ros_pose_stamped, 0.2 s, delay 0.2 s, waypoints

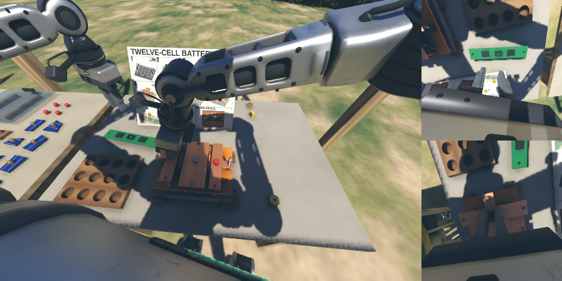R 297 190 127, -5 27 -96, 98 20 0, 15. L 380 401 182, 0 0 -100, 22 98 0, 27. Base. Head 16 50. Camera 113 22 447, 61 18 -77, 28 -96 0
right_pose: {position: {x: 0.2974, y: 0.1899, z: 0.1275}, orientation: {x: -0.627, y: -0.766, z: -0.089, w: 0.107}}
right_gripper: {position: 0.0149}
left_pose: {position: {x: 0.3802, y: 0.4006, z: 0.1817}, orientation: {x: 0.110, y: 0.994, z: -0.001, w: 0.001}}
left_gripper: {position: 0.0269}
base: {forward: 0.0000, left: 0.0000, turn_left: 0.000}
head: {pan: 0.288, tilt: 0.879}

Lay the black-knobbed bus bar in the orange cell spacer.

right_pose: {position: {x: 0.2974, y: 0.1899, z: 0.0975}, orientation: {x: -0.621, y: -0.771, z: -0.091, w: 0.108}}
right_gripper: {position: 0.0071}
left_pose: {position: {x: 0.3799, y: 0.4003, z: 0.1824}, orientation: {x: 0.110, y: 0.994, z: -0.001, w: 0.001}}
base: {forward: -0.0001, left: 0.0001, turn_left: 0.000}
head: {pan: 0.287, tilt: 0.878}
